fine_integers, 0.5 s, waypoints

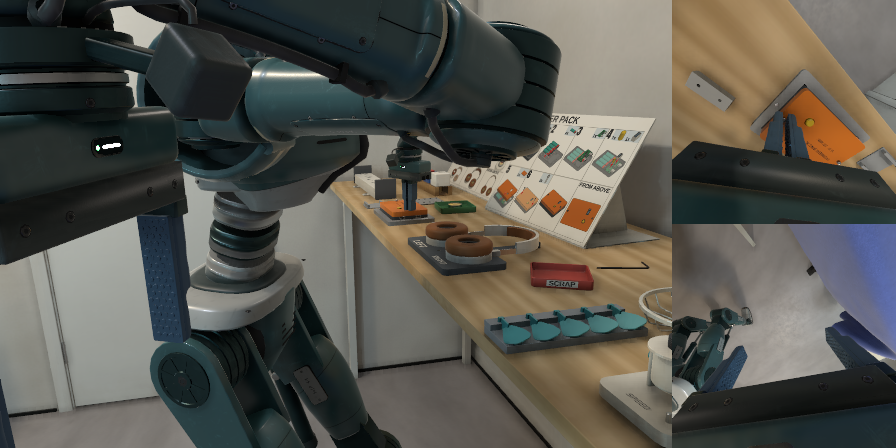R 164 -571 1075, 0 0 -100, 0 -100 0, 110. L 136 614 896, 0 1 -100, -82 57 1, 6. Base. Camera 340 -756 1200, -28 93 -24, 96 28 -4
16361,-57108,107499,31415,-1,0,11000,13591,61386,89575,-14536,27790,153,575,0,0,0

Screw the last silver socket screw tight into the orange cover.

16365,-57106,107519,31416,0,0,11000,13572,61399,89579,-14534,27792,153,1275,30,-38,3
